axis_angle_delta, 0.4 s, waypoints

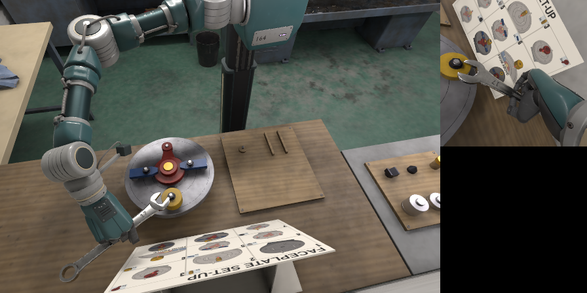R 538 -537 114, 1 -10 -99, 89 45 -4, 7, tips 16 32 106, 18 64 108, 6 45 63, -10 43 56, -22 42 51. Base. Camera 780 -385 734, -55 19 -82, 30 95 2

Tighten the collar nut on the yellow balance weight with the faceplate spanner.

position: 0.1 0.3 -0.8; rotation: 0.86 0.04 -0.51 3.3; gripper: 0.0; thumb: 0.1 1.2 -0.7; index: 0.2 -1.0 -0.4; middle: 0.0 0.0 0.0; ring: 0.0 0.0 0.0; little: 0.0 0.0 0.0
base: 0.0 0.0 0.0
